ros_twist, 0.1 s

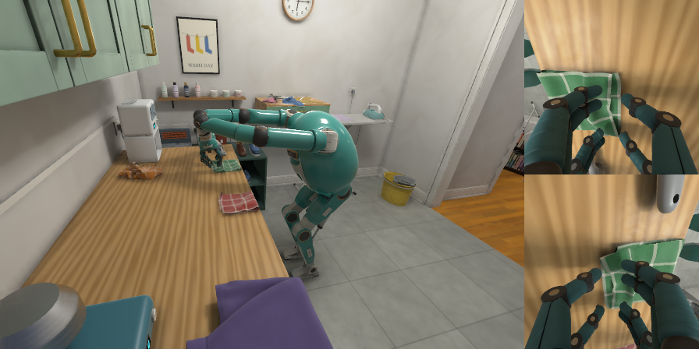R 614 -42 922, -20 7 -98, -98 -5 20, 27, tips 0 -23 145, 12 21 147, -12 21 147. L 614 44 921, -20 -7 -98, 98 -5 -19, 26, tips 0 22 146, 12 -21 147, -12 -21 147. Base. Camera 673 1208 1433, -24 -86 -44, -97 25 3

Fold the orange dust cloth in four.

right_twist: {linear: {x: 0.016, y: -0.015, z: 0.043}, angular: {x: 0.01, y: -0.24, z: -0.01}}
right_gripper: {position: 0.027}
right_thumb: {thumb_x: 0.000, thumb_y: 0.000, thumb_z: 0.000}
right_index: {index_x: 0.000, index_y: 0.000, index_z: 0.000}
right_middle: {middle_x: 0.000, middle_y: 0.000, middle_z: 0.000}
left_twist: {linear: {x: 0.017, y: 0.005, z: 0.039}, angular: {x: -0.02, y: -0.24, z: 0.00}}
left_gripper: {position: 0.027}
left_thumb: {thumb_x: 0.000, thumb_y: 0.000, thumb_z: 0.000}
left_index: {index_x: 0.000, index_y: 0.000, index_z: 0.000}
left_middle: {middle_x: 0.000, middle_y: 0.000, middle_z: 0.000}
cmd_vel: {linear: {x: 0.000, y: 0.000}, angular: {z: 0.00}}
